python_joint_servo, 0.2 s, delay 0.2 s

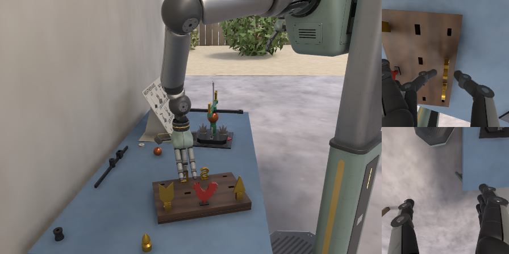R joints 133 62 -130 114 -81 17 97, 459 -371 434, 0 0 -100, 76 65 0, 126, tips 0 -75 145, 23 74 147, 0 74 147, -23 74 147. L joints 69 81 -120 106 -44 -16 -99, 284 478 94, -5 3 -100, 87 -49 -6, 34, tips 0 27 145, 23 -103 129, 0 -25 147, -23 -98 133. Torso joints 886. Base. Camera -440 1050 609, 71 -60 -36, -65 -76 -2
right.servo_j([2.319, 1.075, -2.266, 1.996, -1.422, 0.293, 1.692])
right.gripper.move(0.126)
right.move_thumb(0.000, -0.075, 0.145)
right.move_index(0.023, 0.074, 0.147)
right.move_middle(0.000, 0.074, 0.147)
right.move_ring(-0.023, 0.074, 0.147)
left.servo_j([1.202, 1.409, -2.099, 1.846, -0.767, -0.281, -1.735])
left.gripper.move(0.034)
left.move_thumb(0.000, 0.027, 0.145)
left.move_index(0.023, -0.103, 0.129)
left.move_middle(0.000, -0.025, 0.147)
left.move_ring(-0.023, -0.098, 0.133)
torso.move(0.886)
base.move(0.000, 0.000, 0.000)

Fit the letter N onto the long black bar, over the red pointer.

left.servo_j([1.179, 1.385, -2.105, 1.822, -0.738, -0.279, -1.735])
left.gripper.move(0.033)
left.move_index(0.023, -0.102, 0.129)
left.move_middle(0.000, -0.024, 0.146)
left.move_ring(-0.023, -0.101, 0.130)
